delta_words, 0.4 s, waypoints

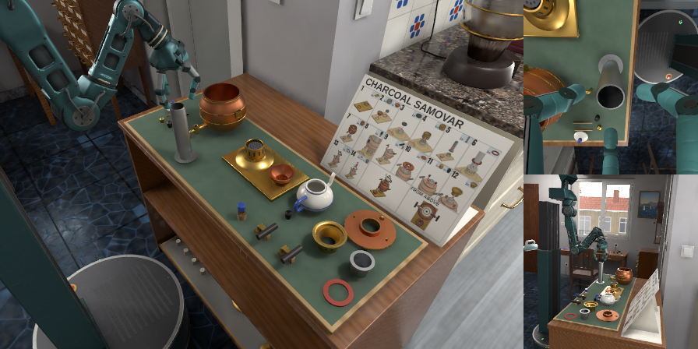R -239 542 927, 1 100 -1, -99 1 -17, 68, tips 0 -42 152, 37 21 153, -37 21 153. Base. Camera 778, 0 67 74, 100 0 0

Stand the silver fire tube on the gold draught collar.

R down 15 away 1 tipaway 1 tipleft 1 close 7t500504500i496497500m505497500 B500500500
